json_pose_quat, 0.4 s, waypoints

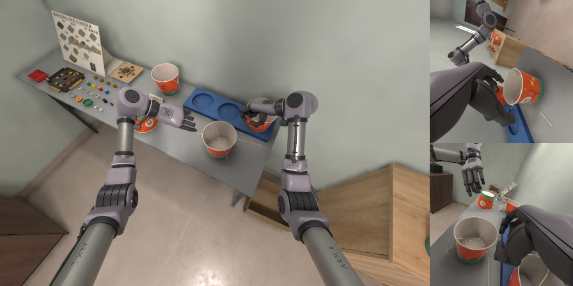R 625 -138 1032, -7 34 -94, 61 76 23, 6, tips 16 31 109, 22 62 110, 5 43 75, -11 40 66, -27 38 60. L 612 123 1035, 41 -36 -84, 48 86 -14, 66, tips 15 -3 125, 25 -95 127, 5 -72 120, -11 -52 109, -27 -41 91. Base. Head 0 62. Camera 224 0 1596, 47 0 -88, 0 -100 0
{"right": {"position": [0.625, -0.138, 1.032], "rotation": [0.088, -0.313, -0.933, -0.153], "gripper": 0.006, "thumb": [0.016, 0.031, 0.109], "index": [0.022, 0.062, 0.110], "middle": [0.005, 0.043, 0.075], "ring": [-0.011, 0.040, 0.066], "little": [-0.027, 0.038, 0.060]}, "left": {"position": [0.612, 0.123, 1.035], "rotation": [0.252, 0.224, 0.932, -0.133], "gripper": 0.066, "thumb": [0.015, -0.003, 0.125], "index": [0.025, -0.095, 0.127], "middle": [0.005, -0.072, 0.120], "ring": [-0.011, -0.052, 0.109], "little": [-0.027, -0.041, 0.091]}, "base": [0.000, 0.000, 0.000], "head": [0.001, 1.083]}

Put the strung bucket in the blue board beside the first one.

{"right": {"position": [0.625, -0.138, 1.031], "rotation": [0.088, -0.313, -0.933, -0.152], "index": [0.022, 0.062, 0.109], "ring": [-0.012, 0.040, 0.065], "little": [-0.027, 0.038, 0.059]}, "left": {"gripper": 0.095, "thumb": [0.015, 0.012, 0.123], "index": [0.026, -0.106, 0.124], "middle": [0.005, -0.106, 0.125], "ring": [-0.015, -0.105, 0.122], "little": [-0.039, -0.100, 0.104]}}
